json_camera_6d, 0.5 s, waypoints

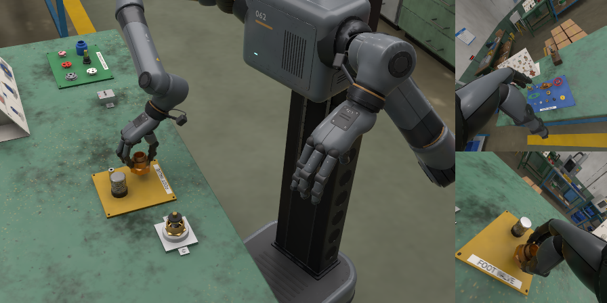R -239 21 1619, -2 78 63, -92 23 -31, 39, tips 17 18 124, 26 73 125, 6 74 125, -13 41 57. L 167 36 1040, -2 78 63, 73 -41 54, 96, tips 17 13 122, 29 -106 123, 6 -107 125, -18 -107 121. Base. Camera 1106, 2 -78 -63
{"right": {"position": [-0.239, 0.021, 1.619], "rotation": [0.389, 0.585, -0.712, -0.921, 0.230, -0.314], "gripper": 0.039, "thumb": [0.017, 0.018, 0.124], "index": [0.026, 0.073, 0.125], "middle": [0.006, 0.074, 0.125], "ring": [-0.013, 0.041, 0.057]}, "left": {"position": [0.167, 0.036, 1.040], "rotation": [-0.680, -0.472, 0.561, 0.733, -0.414, 0.539], "gripper": 0.096, "thumb": [0.017, 0.013, 0.122], "index": [0.029, -0.106, 0.123], "middle": [0.006, -0.107, 0.125], "ring": [-0.018, -0.107, 0.121]}, "base": [0.000, 0.000, 0.000]}

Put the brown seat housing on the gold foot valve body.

{"right": {"position": [-0.228, 0.001, 1.564], "rotation": [0.403, 0.579, -0.709, -0.915, 0.235, -0.328], "gripper": 0.024, "thumb": [0.019, 0.041, 0.118], "index": [0.025, 0.062, 0.123], "middle": [0.006, 0.061, 0.121], "ring": [-0.013, 0.041, 0.057]}, "left": {"position": [0.168, 0.037, 1.039], "rotation": [-0.680, -0.472, 0.561, 0.733, -0.414, 0.540], "gripper": 0.096, "thumb": [0.017, 0.013, 0.122], "index": [0.029, -0.106, 0.123], "middle": [0.006, -0.107, 0.125], "ring": [-0.018, -0.107, 0.121]}, "base": [0.000, 0.000, 0.000]}
